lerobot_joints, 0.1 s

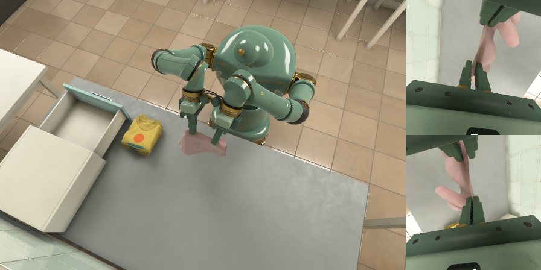R joints 151 21 -75 72 -128 123 99, 640 -92 333, 53 16 -83, 84 2 54, 2. L joints 146 0 -62 56 127 -136 15, 643 -5 334, 54 -11 -83, -84 -1 -54, 9. Torso joints 76. Base. Camera 921 81 1060, -35 -17 -92, -39 92 -2
{"right_j1.pos": 150.7, "right_j2.pos": 20.6, "right_j3.pos": -75.0, "right_j4.pos": 72.2, "right_j5.pos": -128.5, "right_j6.pos": 122.7, "right_j7.pos": 99.4, "right_grip.pos": 2, "left_j1.pos": 146.0, "left_j2.pos": 0.0, "left_j3.pos": -62.2, "left_j4.pos": 56.5, "left_j5.pos": 127.5, "left_j6.pos": -135.8, "left_j7.pos": 15.4, "left_grip.pos": 8, "t1.pos": 76.4, "forward.pos": 0.0, "left.pos": 0.0, "turn_left.pos": 0.0}

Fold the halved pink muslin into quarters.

{"right_j1.pos": 150.7, "right_j2.pos": 20.9, "right_j3.pos": -74.9, "right_j4.pos": 72.4, "right_j5.pos": -128.5, "right_j6.pos": 122.7, "right_j7.pos": 99.3, "right_grip.pos": 0, "left_j1.pos": 146.1, "left_j2.pos": -0.3, "left_j3.pos": -62.3, "left_j4.pos": 56.1, "left_j5.pos": 127.4, "left_j6.pos": -135.9, "left_j7.pos": 15.3, "left_grip.pos": 4, "t1.pos": 76.3, "forward.pos": -2.0, "left.pos": 24.9, "turn_left.pos": 0.0}
